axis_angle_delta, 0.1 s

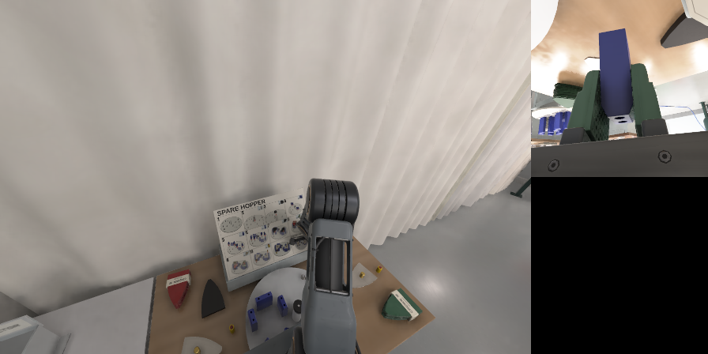R 373 -281 940, -16 -37 -91, 92 -40 0, 22. Base. Camera 22 132 1643, 78 -33 -54, -39 -92 0

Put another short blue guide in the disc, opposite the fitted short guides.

position: -2.2 1.4 0.5; rotation: 0.00 0.00 -1.00 9.4; gripper: 1.2
base: 0.0 0.0 0.0
